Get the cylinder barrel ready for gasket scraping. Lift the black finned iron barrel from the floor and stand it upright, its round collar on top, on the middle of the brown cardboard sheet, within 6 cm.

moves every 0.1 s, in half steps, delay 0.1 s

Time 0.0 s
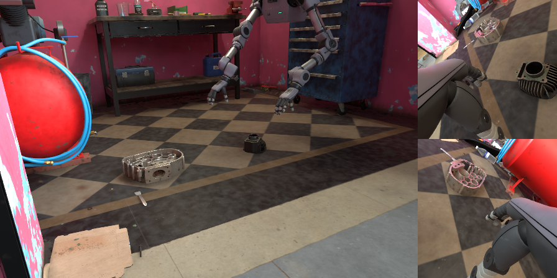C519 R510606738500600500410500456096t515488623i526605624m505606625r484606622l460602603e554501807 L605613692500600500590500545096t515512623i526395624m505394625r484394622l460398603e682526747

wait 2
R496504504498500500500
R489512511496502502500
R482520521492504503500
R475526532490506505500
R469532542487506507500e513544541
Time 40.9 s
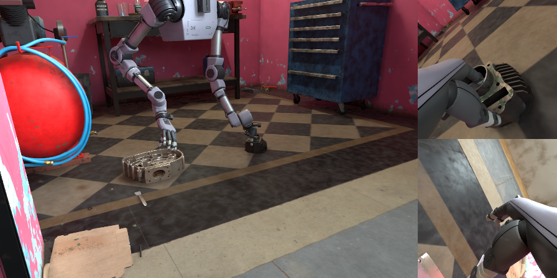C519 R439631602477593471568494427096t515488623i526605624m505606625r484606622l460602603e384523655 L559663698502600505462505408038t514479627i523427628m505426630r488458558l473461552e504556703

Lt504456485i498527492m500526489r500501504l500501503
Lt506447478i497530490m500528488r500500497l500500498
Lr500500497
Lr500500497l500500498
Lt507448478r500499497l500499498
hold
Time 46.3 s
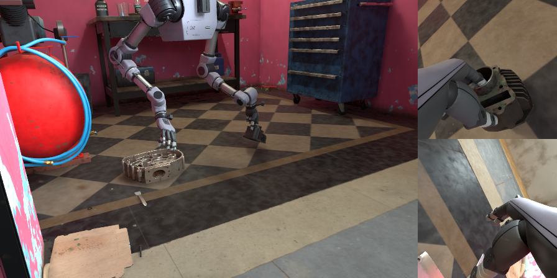C519 R439630602477593471568494427096t515488623i526605624m505606625r484606622l460602603e384523655 L562642705489596473464470412036t510478626i523428628m505426630r488457556l472460551e491553727

L506476502
L506480502
hold
hold
hold
B500500497
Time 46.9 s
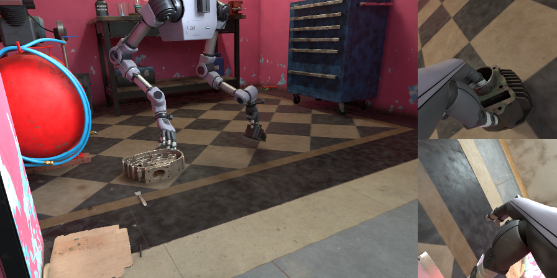C519 R439630602477593471568494427096t515488623i526605624m505606625r484606622l460602603e384523655 L562640705489596473464470412036t510478626i523428628m505426630r488457556l472460551e490553728

B500500491
B500499484
B501498478
B501498472
B501498466
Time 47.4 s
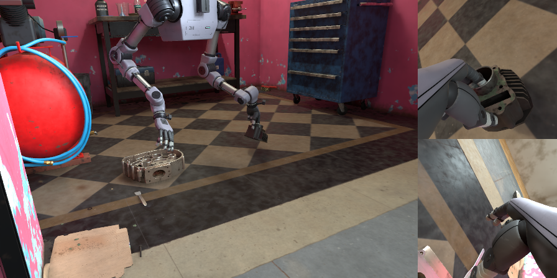C519 R435630603476593473564494424096t515488623i526605624m505606625r484606622l460602603e383523658 L563640700487596473459471414036t510478626i523428628m505426630r488457556l472460551e493553727

B502497458
B502496453
B502496448
B502496443
B502496437
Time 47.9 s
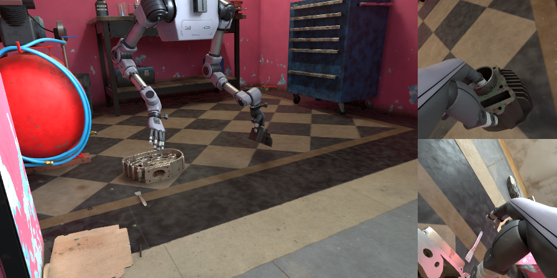C519 R423630608472593477551494414096t515488623i526605624m505606625r484606622l460602603e381523670 L566640682483596476446471421036t510478626i523428628m505426630r488457556l472460551e500553721

B502495433
B502495429
B503494424
B503494421
B503494419
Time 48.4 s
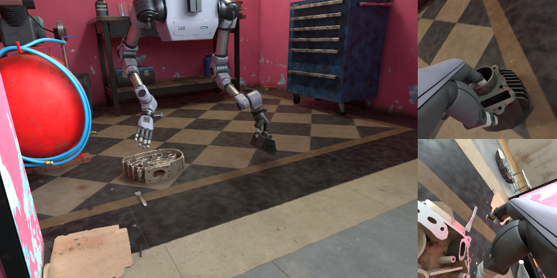C519 R407630620467593485528494404096t515488623i526605624m505606625r484606622l460602603e382523690 L564640655478596481427471438036t509478626i523428628m505426630r488457556l472460551e510553710

B503494417
B503494414
B502494414
L506488500502500498500 B502494413
B503493413
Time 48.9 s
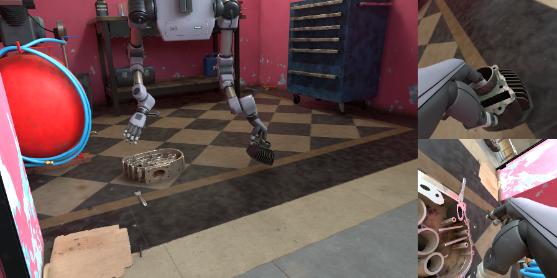C519 R393630638464593496497494400096t515488623i526605624m505606625r484606622l460602603e389523713 L552640624473596489412471463036t509478626i523428628m505426630r488457556l472460551e517553693

L504486500 B503493412
L504486498502500496500 B503493411
B503494413
B503494416
B503494416
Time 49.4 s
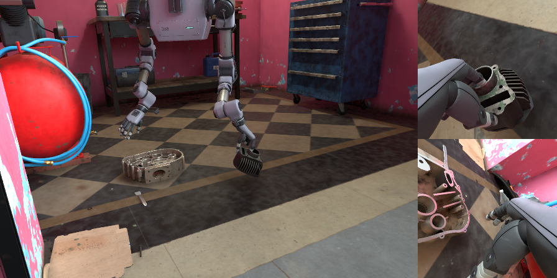C519 R384630661464593507466494406096t515488623i526605624m505606625r484606622l460602603e404523733 L531640598471596499405471492036t509478626i523428628m505426630r488457556l472460551e519553674

B503494420
L506486498 B502495421
L504486496500500498500 B502495425
B502495429
B503495432
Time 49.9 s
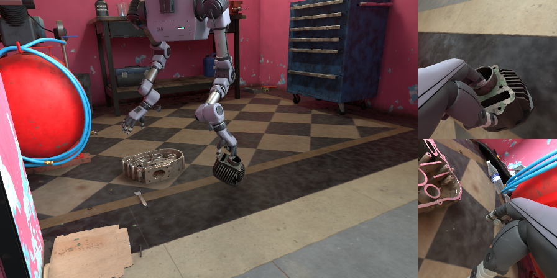C519 R383630684468593517441494420096t515488623i526605624m505606625r484606622l460602603e423523747 L506640581471595507407470519036t509478626i523428628m505426630r488457556l472460551e517553656

B502495436
B502496442
B502496448
B502497453
B502497458
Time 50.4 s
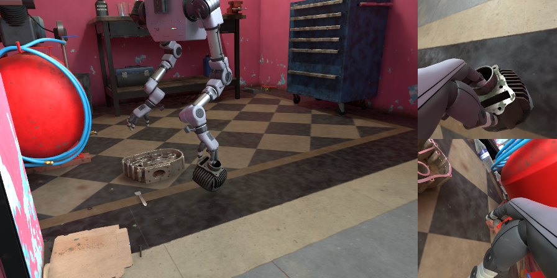C519 R386630700472593524425494434096t515488623i526605624m505606625r484606622l460602603e440523753 L484640573473595513413470539036t509478626i523428628m505426630r488457556l472460551e511553644

B501497464
B501498471
B501498478
B501499484
B500499490
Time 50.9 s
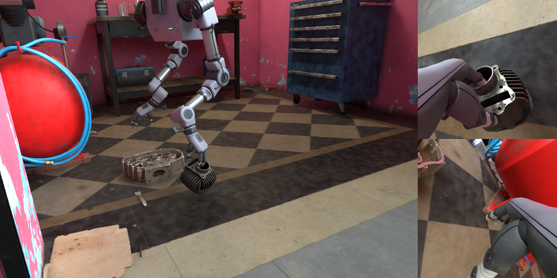C519 R389630708475593527418494443096t515488623i526605624m505606625r484606622l460602603e449523755 L473640571475595516418470548036t509478626i523428628m505426630r488457556l472460551e506553638

B501500495
L504486494496500498500 B508501493
B520501483
B533501470
L486484479496500498500 B546501460
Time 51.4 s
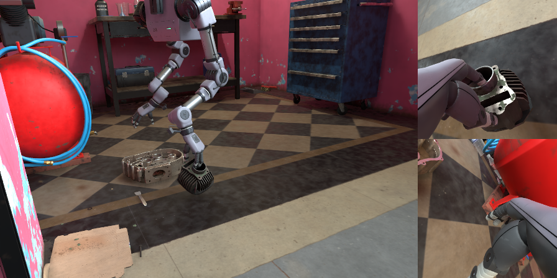C519 R390631709477593528416495447096t515488623i526605624m505606625r484606622l460602603e450523753 L468640569476595517420470552036t509478626i523428628m505426630r488457556l472460551e503553634

B555502452
B561502447
B565501442
B568501440
B566501441
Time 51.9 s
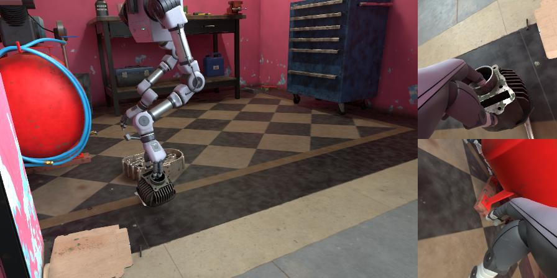C519 R374631698482593532407494463096t515488623i526605624m505606625r484606622l460602603e444523733 L424640546479596520431471566036t509478626i523428628m505426630r488457556l472460551e476553607

B562501445
L494486494 B554501452
B546501460
B535501468
B522501480
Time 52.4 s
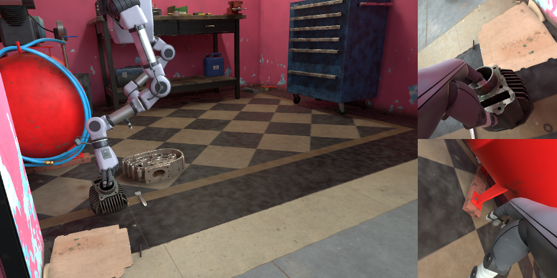C519 R358630693487593534402494480096t515488623i526605624m505606625r484606622l460602603e434523714 L380640534482595524444470577036t509478626i523428628m505426630r488457556l472460551e441553584

B510500490
hold
hold
hold
hold
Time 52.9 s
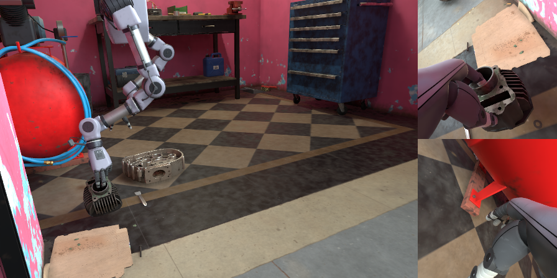C519 R358630694489593535402495483096t515488623i526605624m505606625r484606622l460602603e432523710 L377640535484595525446470579036t509478626i523428628m505426630r488457556l472460551e434553581

hold
hold
hold
L504486496496500498500
hold
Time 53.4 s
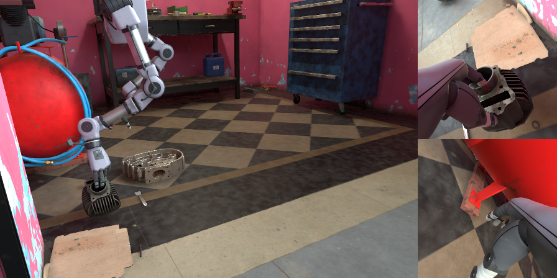C519 R357630693489593535402494483096t515488623i526605624m505606625r484606622l460602603e432523710 L375640534483595525446470579036t509478626i523428628m505426630r488457556l472460551e434553581

hold
L497486490
L497486486
L500486478496502498500
L504486472
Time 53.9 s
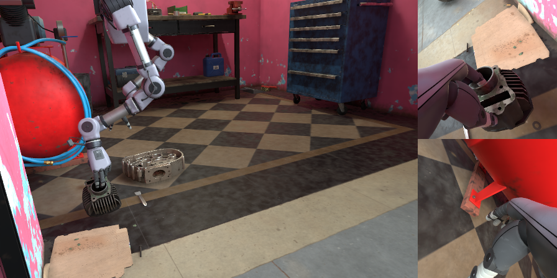C519 R357630693489593535402494483096t515488623i526605624m505606625r484606622l460602603e432523710 L375640533483595525446470579036t509478626i523428628m505426630r488457556l472460551e434553580

L507486464496502498500
L505488460496504498500
L504488452
L504488448496504498500
L505486442496504498500
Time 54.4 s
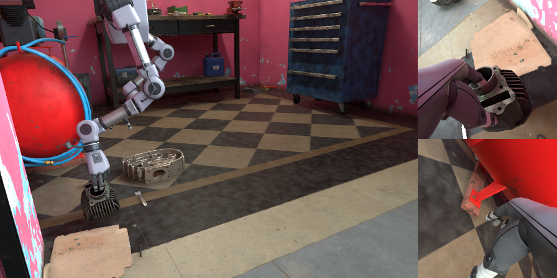C519 R358630693489593535402494483096t515488623i526605624m505606625r484606622l460602603e432523710 L377640525485596525448471580036t509478626i523428628m505426630r488457556l472460551e435553573

L507488436496506500500
L509488433494506500500
L512490431494506498500
L510490429
L506490428494506498500
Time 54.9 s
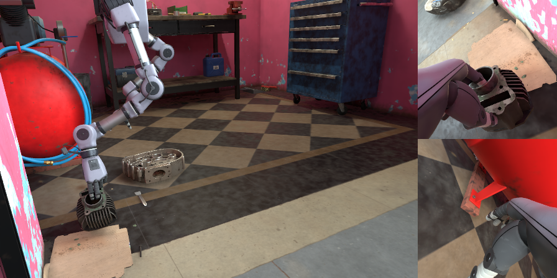C519 R358630693489593535402494483096t515488623i526605624m505606625r484606622l460602603e432523710 L379641510486596525452471583036t509478626i523428628m505426630r488457556l472460551e436552561

L506488426494506498500
L506490426494506498500
L508494430494506498500
L507496432494506498500
L505496436494506498500
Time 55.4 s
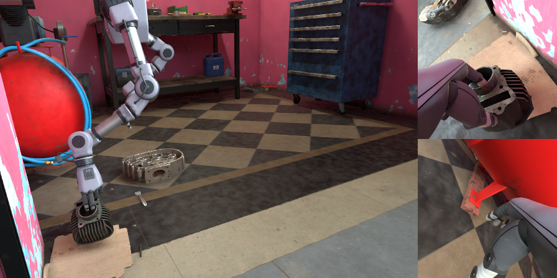C519 R357630693489593535402494483096t515488623i526605624m505606625r484606622l460602603e432523710 L381643493487596525456472586036t509478626i523428628m505426630r488457556l472460551e434551549

L505496440492504499500
L505498440492504499500
L507498442492504497500
L506496448494504498500
L506494456494504498500
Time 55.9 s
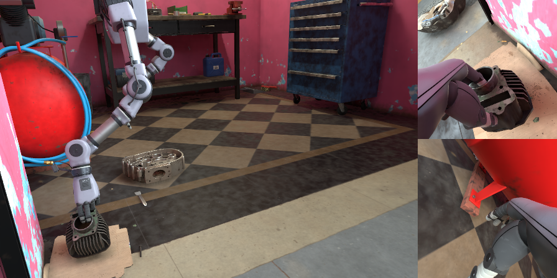C519 R357630694489593535402494483096t515488623i526605624m505606625r484606622l460602603e432523710 L382646480488597523460474588036t509478626i523428628m505426630r488457556l472460551e428550541

L505494464
L504494470494502498500
L502492476
L501488482
L499486486494500500500
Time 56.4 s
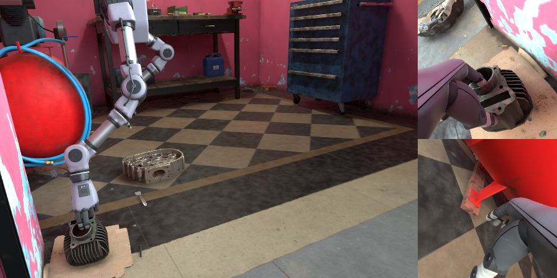C519 R357630694489593535402494483096t515488623i526605624m505606625r484606622l460602603e432523710 L383648474489597523461475589036t509478626i523428628m505426630r488457556l472460551e423549537

hold
hold
hold
L501488492
L501490492494500498500
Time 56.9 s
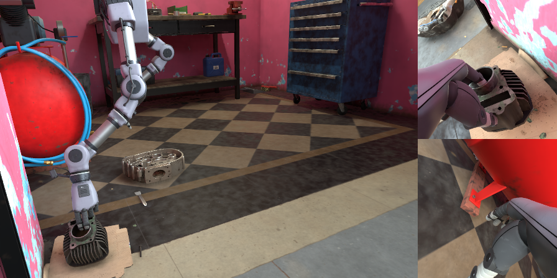C519 R357630694489593535402494483096t515488623i526605624m505606625r484606622l460602603e432523710 L383648473488597522462475589036t509478626i523428628m505426630r488457556l472460551e423549537

L500494494492500497500
L500496496490500499500
L500496500486500499500
L502498504484500499500
L502500506484500499500
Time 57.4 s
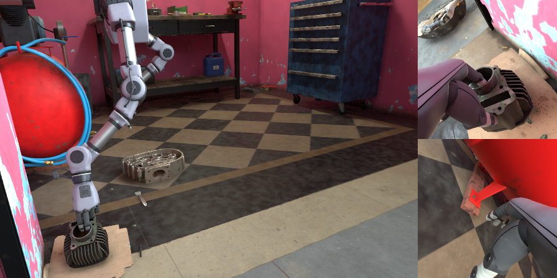C519 R357630694489593535402494483096t515488623i526605624m505606625r484606622l460602603e432523710 L383650474489598517462480590036t509478626i523428628m505426630r488457556l472460551e423550539

L502502506484500499500
L500500506480500498500
L499500508480500498500
L499502508480500498500
L499504510480500498500
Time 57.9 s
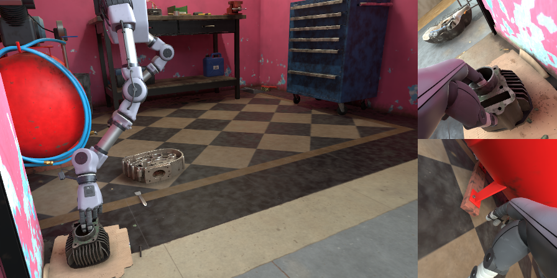C519 R357630694489593535402494483096t515488623i526605624m505606625r484606622l460602603e432523710 L383654478489599503461493592036t509478626i523428628m505426630r488457556l472460551e422553546

L499504508480500498500
L500504506480500498500
L498504504480502498500
L496504504482502499500
L498502502484500499500
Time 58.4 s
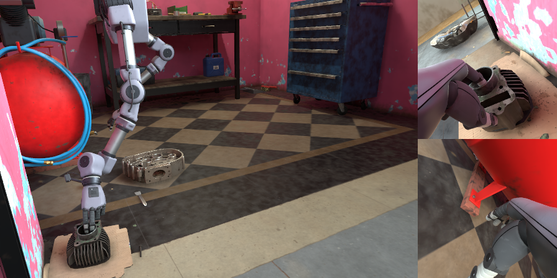C519 R358630694489593535402494483096t515488623i526605624m505606625r484606622l460602603e432523710 L383658481489599490462505592036t509478626i523428628m505426630r488457556l472460551e418554550

L498502500484500499500
L498500500486500499500
L498500498490502499500
L500498496492502499500
L500494496
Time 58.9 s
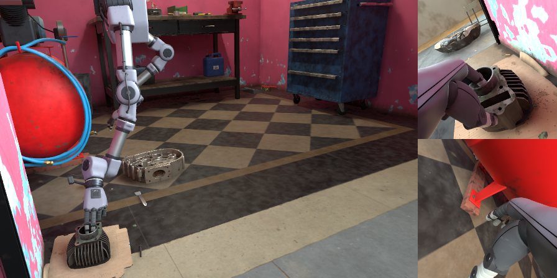C519 R357630694489593535402494483096t515488623i526605624m505606625r484606622l460602603e432523710 L383661483488598481462513592036t509478626i523429628m505427629r488457556l472460551e413555550

L500492496
L500492496496500498500
hold
hold
hold
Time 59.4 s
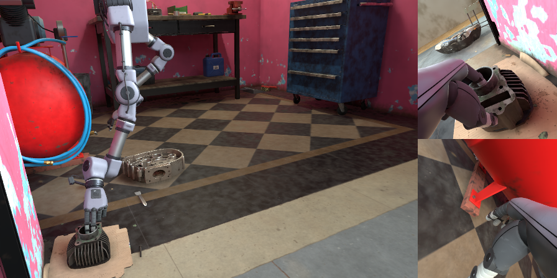C519 R357630693489593535402494483096t515488623i526605624m505606625r484606622l460602603e432523710 L383661483488597481462513591036t509478626i523429628m505427630r488457556l472460551e413555551

hold
hold
hold
hold
hold
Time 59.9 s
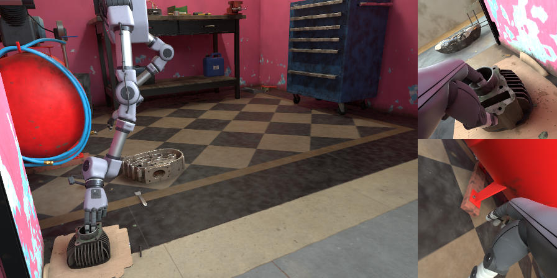C519 R357630693489593535402494483096t515488623i526605624m505606625r484606622l460602603e432523710 L383661483488597481462513591036t509478626i523429628m505427630r488457556l472460551e413555551

hold
hold
hold
hold
hold
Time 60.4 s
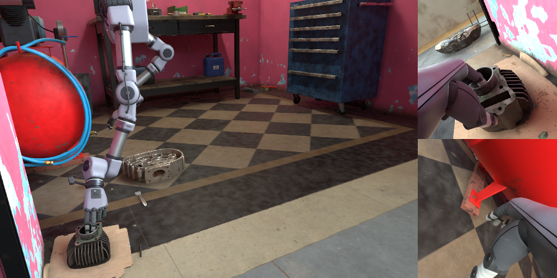C519 R357630693489593535402494483096t515488623i526605624m505606625r484606622l460602603e432523710 L383661483488597481462513591036t509478626i523429628m505427630r488457556l472460551e413555551

hold
hold
hold
hold
hold
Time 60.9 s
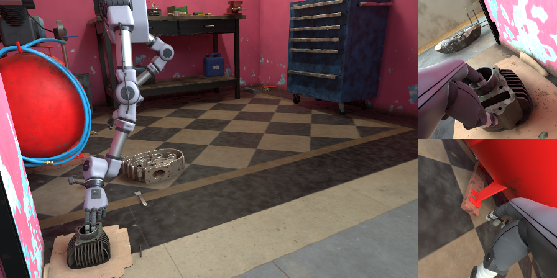C519 R357630693489593535402494483096t515488623i526605624m505606625r484606622l460602603e432523710 L383661483488597481462513591036t509478626i523429628m505427630r488457556l472460551e413555551

hold
hold
hold
hold
hold
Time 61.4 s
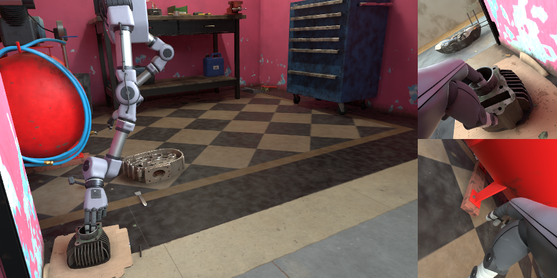C519 R357630693489593535402494483096t515488623i526605624m505606625r484606622l460602603e432523710 L383661483488597481462513591036t509478626i523429628m505427630r488457556l472460551e413555551

hold
hold
hold
hold
hold
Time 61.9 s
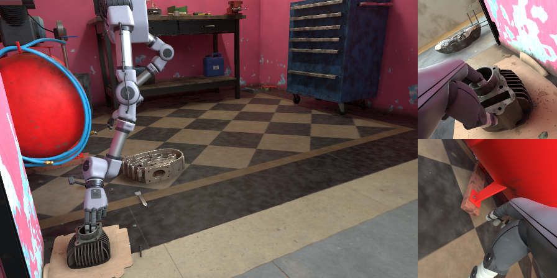C519 R357630693489593535402494483096t515488623i526605624m505606625r484606622l460602603e432523710 L383661483488597481462513591036t509478626i523429628m505427630r488457556l472460551e413555551

hold
hold
hold
L500494496
L500496496
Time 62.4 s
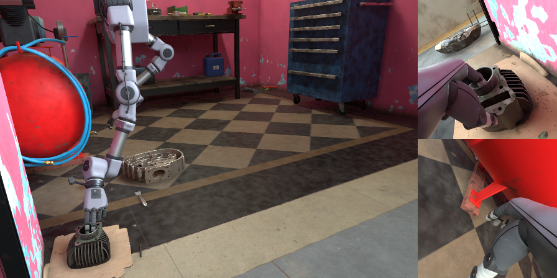C519 R357630693489593535402494483096t515488623i526605624m505606625r484606622l460602603e432523710 L383661483488597481462513591036t509478626i523429628m505427629r488457556l472460551e413555551

L500498496
hold
L500500496
hold
L500488498
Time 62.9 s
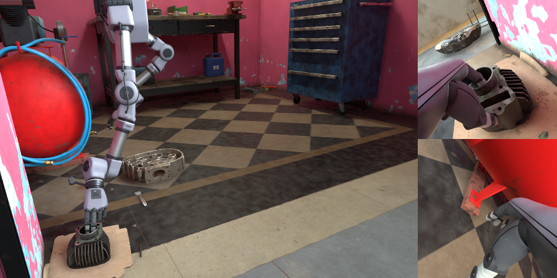C519 R358630693489593535402494483096t515488623i526605624m505606625r484606622l460602603e432523710 L383661483488597481462514591036t509479626i523429628m505427629r488457556l472460551e412555550

hold
L500490496
hold
hold
hold
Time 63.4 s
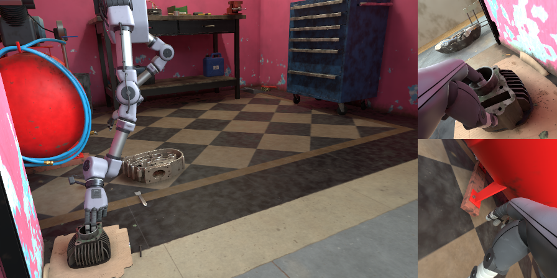C519 R357630693489593535402494483096t515488623i526605624m505606625r484606622l460602603e432523710 L383661483488598481462513592036t509479626i523429628m505427629r488457556l472460551e413555551

L498504494500500500500t508460487i498523493m500523491
Lt502486498i499508499m500508498
L498502496t500499500i500499500m500499500
Lt500499500
L500504500498500500500t500499500i500498500m500498500
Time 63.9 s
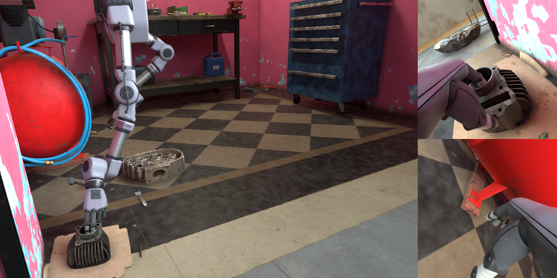C519 R358631693489593535402494483096t515488623i526605624m505606625r484606622l460602603e432523710 L383661482488598482462513592040t509482626i523429628m505427629r488457556l472460551e412554550

Li500499500m500498500
Lt501500500i500497500m500496500
Lt503501499i500497499m500497499r500501503l500501503
Lt506500497i500497498m500498497r500501505l501502505
L500500500t507501497i500497498m500497497r500501505l501502506
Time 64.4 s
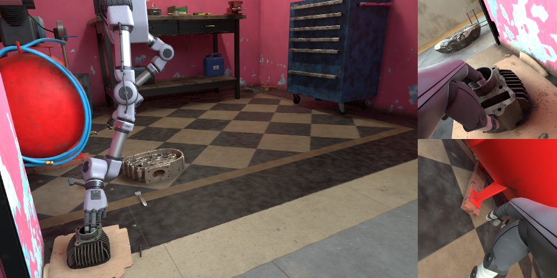C519 R357631693489593535402494483096t515488623i526605624m505606625r484606622l460602603e432523710 L383662482488597481462513591045t510484626i523425627m505423629r488458558l472461552e412555550

Lt507503497i501495499m500495498r500501505l500501505
Lt505506498i501493500m500492499r500501505l500500504
Lt504509499i501491500m500491499r500501504
Lt502510500i501492500m500492500
Lt499506502m500496500
